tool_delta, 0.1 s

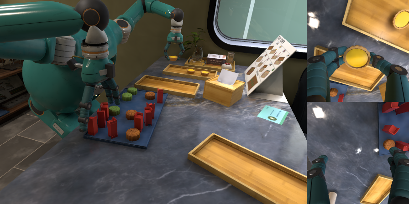R -128 285 492, 0 100 0, 33 0 94, 126, tips 0 -75 146, 12 74 147, -12 74 147. L 133 345 1258, -1 100 0, 100 1 0, 40, tips 0 28 145, 12 -29 146, -12 -29 147. Base. Camera 472, 2 46 89, 100 -4 0

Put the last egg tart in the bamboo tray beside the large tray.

R500500500 L546519500499500489485t500495499i500504499m500506499 B500500500
